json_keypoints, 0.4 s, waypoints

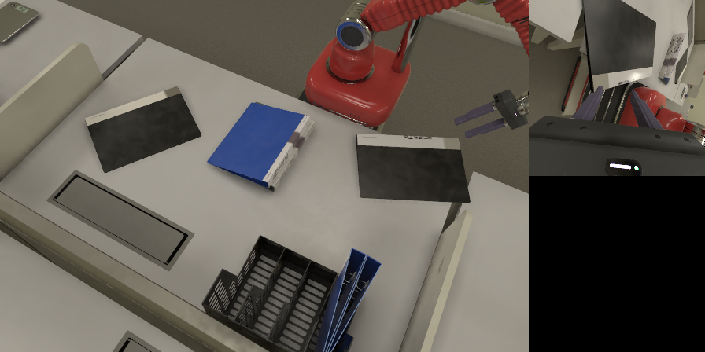R 106 439 96, 28 -64 -72, 19 -69 69, 66. Camera 1155 269 1171, -45 -25 -86, -48 88 0
{"arm": {"points": [72.6, 516.0, 181.6, 97.5, 468.8, 65.9, 113.8, 409.4, 125.3]}}

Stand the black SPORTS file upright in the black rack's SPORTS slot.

{"arm": {"points": [-29.7, 526.8, 69.0, 51.4, 464.7, -7.2, 69.9, 447.5, 74.6]}}
